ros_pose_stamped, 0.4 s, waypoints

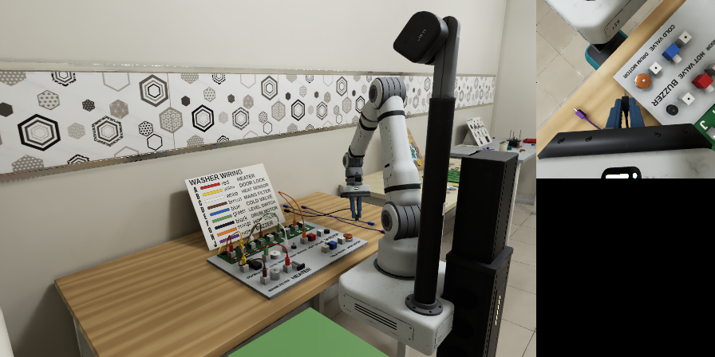R 339 -174 919, -25 23 -94, 66 75 0, 12. Base. Camera -384 958 1415, 72 -65 -25, -68 -73 -3
pose: {position: {x: 0.3394, y: -0.1745, z: 0.9187}, orientation: {x: -0.350, y: -0.921, z: -0.061, w: 0.161}}
gripper: {position: 0.0118}
base: {forward: 0.0000, left: 0.0000, turn_left: 0.000}

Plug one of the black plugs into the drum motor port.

pose: {position: {x: 0.3362, y: -0.1566, z: 0.9434}, orientation: {x: -0.485, y: -0.873, z: -0.025, w: 0.042}}
gripper: {position: 0.0000}
